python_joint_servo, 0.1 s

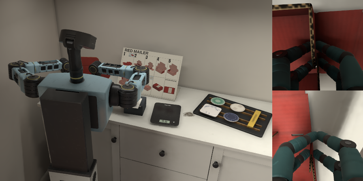R joints 84 11 -92 89 85 -86 -104, 433 31 48, 0 0 -100, -100 -3 0, 0, tips 19 -6 129, 19 5 130, -19 -3 127, -19 -21 128. L joints 82 53 -93 96 83 -80 -46, 498 254 19, 2 1 -100, -1 100 1, 0, tips 19 1 128, 19 -12 127, -19 -6 130, -19 6 130. Torso joints 729. Base. Camera -1089 -471 1056, 85 14 -51, 17 -99 1
right.servo_j([1.473, 0.190, -1.612, 1.549, 1.478, -1.507, -1.807])
right.gripper.move(0.000)
right.move_thumb(0.019, -0.006, 0.129)
right.move_index(0.019, 0.005, 0.130)
right.move_middle(-0.019, -0.003, 0.127)
right.move_ring(-0.019, -0.021, 0.128)
left.servo_j([1.434, 0.925, -1.629, 1.669, 1.453, -1.399, -0.805])
left.gripper.move(0.000)
left.move_thumb(0.019, 0.001, 0.128)
left.move_index(0.019, -0.012, 0.127)
left.move_middle(-0.019, -0.006, 0.130)
left.move_ring(-0.019, 0.006, 0.130)
torso.move(0.729)
base.move(0.000, 0.000, 0.000)

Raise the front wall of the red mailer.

right.servo_j([1.474, 0.183, -1.611, 1.536, 1.479, -1.508, -1.812])
right.move_thumb(0.019, 0.010, 0.123)
right.move_index(0.019, -0.019, 0.116)
right.move_middle(-0.019, -0.018, 0.117)
right.move_ring(-0.019, -0.008, 0.125)
left.servo_j([1.422, 0.915, -1.637, 1.648, 1.456, -1.394, -0.816])
left.move_thumb(0.019, -0.011, 0.121)
left.move_index(0.019, 0.002, 0.121)
left.move_middle(-0.019, 0.023, 0.110)
left.move_ring(-0.019, -0.024, 0.110)
